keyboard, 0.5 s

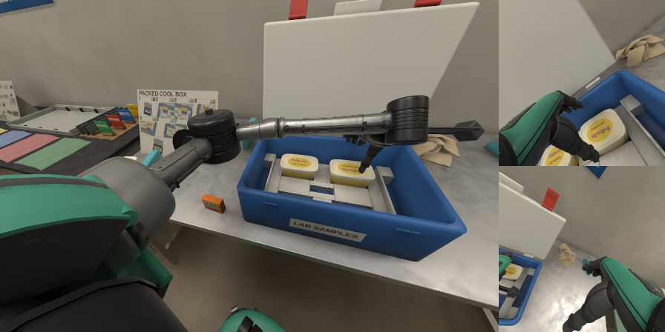R 450 -44 189, 0 100 0, 57 0 82, 96, tips 15 -12 123, 21 106 124, 4 106 125, -13 107 122, -28 104 102. L 291 312 375, 6 98 20, -27 21 -94, 87, tips 14 5 125, 21 -95 127, 5 -101 126, -13 -100 122, -27 -99 105. Base. Head 35 35. Camera 1288, -5 66 75, 100 8 0

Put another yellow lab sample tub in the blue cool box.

L> a14 r39 s5 k2 j1 z3 thumb 0 1 0 index 0 -1 0 ring 0 0 -1
